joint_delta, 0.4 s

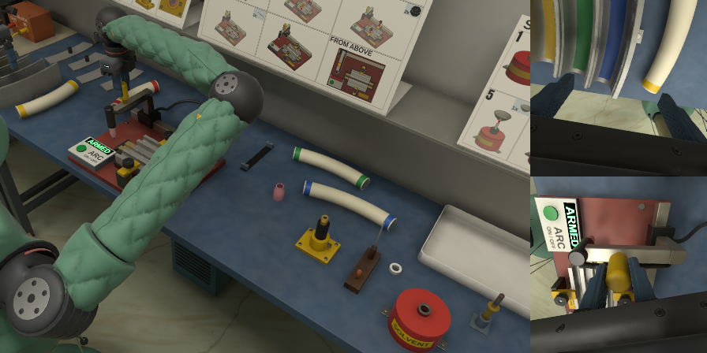R joints 122 10 -97 98 -60 85 -24, 619 198 203, 0 0 -100, 95 31 0, 28. L joints -54 86 81 114 99 -116 23, 507 652 167, 0 0 -100, 0 -100 0, 110. Torso joints 472. Camera -112 -808 992, 62 40 -68, 60 -79 8

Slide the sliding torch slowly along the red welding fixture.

R500502499501499502499494
